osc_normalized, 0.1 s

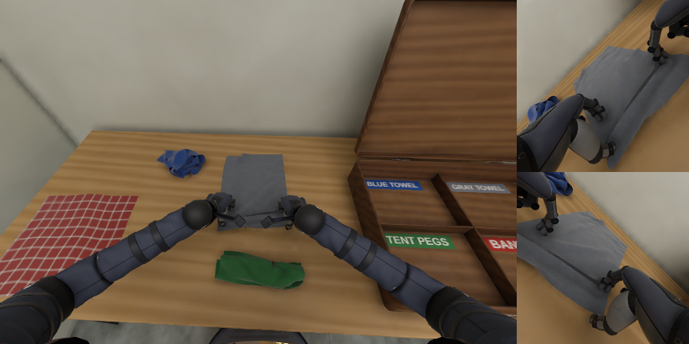R 471 -93 15, 2 1 -100, 99 13 2, 47, tips 15 15 124, 24 76 125, 6 78 125, -10 40 66, -21 39 59. L 481 109 16, 3 -2 -100, -98 22 -3, 44, tips 16 -15 124, 24 -74 125, 6 -74 125, -10 -40 66, -22 -39 60. Base. Head 0 50. Camera 126 0 670, 64 0 -77, 0 -100 0

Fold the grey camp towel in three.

[-0.007, -0.003, -0.003, 0.000, 0.000, 0.000, -0.08, 0.000, 0.021, 0.005, 0.000, 0.000, 0.000, 0.000, 0.000, 0.000, 0.000, 0.000, 0.000, 0.000, 0.000, 0.000, -0.004, 0.003, -0.001, 0.000, 0.000, 0.000, -0.10, 0.000, 0.000, 0.000, 0.000, 0.000, 0.000, 0.000, 0.000, 0.000, 0.000, 0.000, 0.000, 0.000, 0.000, 0.000, 0.000, 0.000, 0.000, 0.000, 0.000]
